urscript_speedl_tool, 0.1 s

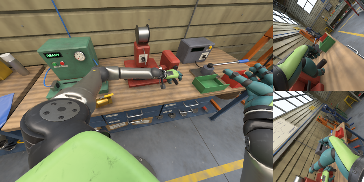R 339 181 247, -21 -14 97, 98 2 22, 96, tips 15 -12 123, 21 106 124, 4 106 125, -13 107 122, -28 104 102. L 298 496 535, 45 84 30, -87 49 -6, 52, tips 15 -14 124, 21 -80 125, 4 -81 125, -12 -81 122, -28 -83 109. Camera 1449, 0 75 66, 100 0 0

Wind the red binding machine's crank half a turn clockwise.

speedl(in_tool([0.000, 0.000, 0.000, 0.00, 0.00, 0.00]), a=5) # right
rq_move(0) # right
set_thumb([0.000, 0.000, 0.000]) # right
set_index([0.000, 0.000, 0.000]) # right
set_middle([0.000, 0.000, 0.000]) # right
set_ring([0.000, 0.000, 0.000]) # right
set_little([0.000, 0.000, 0.000]) # right
speedl(in_tool([0.001, 0.000, 0.000, 0.00, 0.00, 0.00]), a=5) # left
rq_move(117) # left
set_thumb([0.000, 0.000, 0.000]) # left
set_index([0.000, 0.000, 0.000]) # left
set_middle([0.000, 0.000, 0.000]) # left
set_ring([0.000, 0.000, 0.000]) # left
set_little([0.000, 0.000, 0.000]) # left
